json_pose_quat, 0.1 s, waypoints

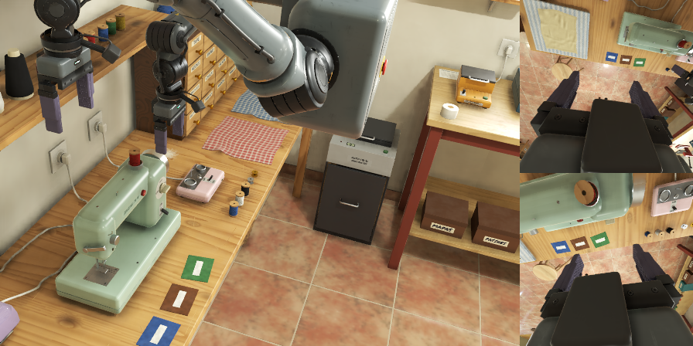R 414 -77 1145, 1 0 -100, 0 -100 0, 93. L 436 309 1412, 0 0 -100, 0 -100 0, 94. Base. Camera -129 1089 1940, 19 -80 -57, -95 -30 9
{"right": {"position": [0.414, -0.077, 1.145], "rotation": [0.001, 1.000, -0.001, 0.003], "gripper": 0.093}, "left": {"position": [0.436, 0.309, 1.412], "rotation": [0.000, 1.000, 0.000, 0.000], "gripper": 0.094}, "base": [0.000, 0.000, 0.000]}

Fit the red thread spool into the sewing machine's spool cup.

{"right": {"position": [0.405, -0.077, 1.145], "rotation": [0.000, 1.000, 0.000, 0.000]}, "left": {"position": [0.436, 0.310, 1.412]}}
